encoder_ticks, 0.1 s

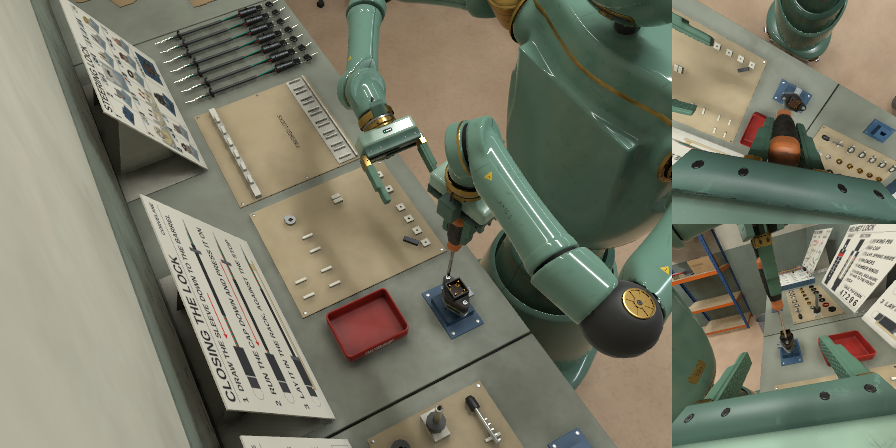R joints 67 64 -77 124 -60 37 -76, 387 -82 996, 2 94 -35, 100 -1 1, 95. L joints 103 26 -83 117 137 -117 -35, 384 61 1037, -1 -1 -100, -24 97 -1, 29. Torso joints 304. Base. Camera 793 515 1919, -22 -52 -82, -89 45 -5
2813,2776,1170,3463,1365,2474,1179,95,3220,2340,1105,3378,3612,713,1654,29,304,0,0,2048

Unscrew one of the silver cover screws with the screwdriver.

2812,2776,1170,3463,1365,2474,1178,95,3168,2332,1162,3381,3630,632,1378,0,304,0,0,2048
